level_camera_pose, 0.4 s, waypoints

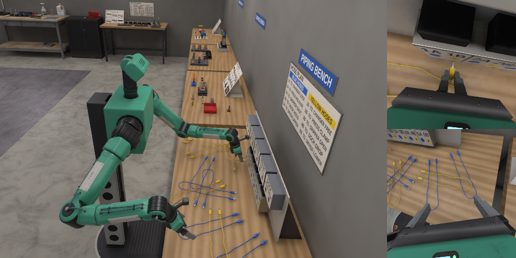R 6 968 846, 56 79 26, 43 0 -90, 110. L 364 1117 1555, 42 91 -1, -2 0 -100, 14. Base. Camera 1184, 2 50 87, 100 -3 0
R502742461556579526543500410110 L591779639542591499498500400014 B500500500

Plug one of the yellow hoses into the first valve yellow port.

L594779639542591499498500400000
